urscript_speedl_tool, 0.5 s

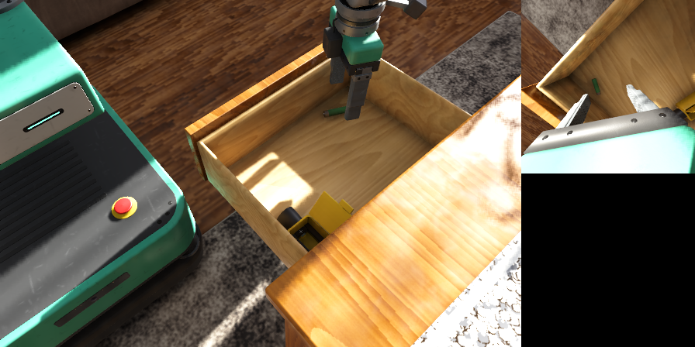R 119 515 508, -1 100 0, 19 0 -98, 81. Camera 604, -5 83 55, 100 6 0

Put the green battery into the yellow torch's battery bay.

speedl(in_tool([0.001, 0.000, 0.018, 0.01, 0.00, -0.05]), a=5)
rq_move(67)
